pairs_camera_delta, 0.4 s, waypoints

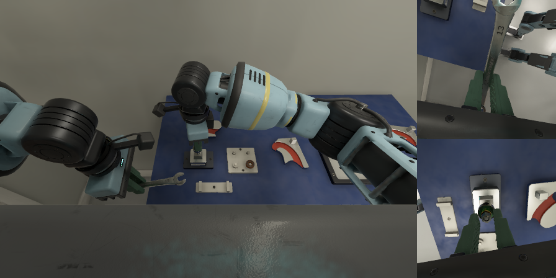R -33 12 544, 0 58 81, -18 -80 58, 22. L -160 107 427, 21 56 80, 7 81 -58, 12. Base. Head 0 54. Camera 552, 0 -59 -81

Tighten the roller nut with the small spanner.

R: position x=+0 y=+0 z=+0 rotation rx=+0.0 ry=+0.1 rz=+0.1 grip=-6 | L: position x=+0 y=+0 z=+0 grip=-12 | head pan=+0.0 tilt=-0.1
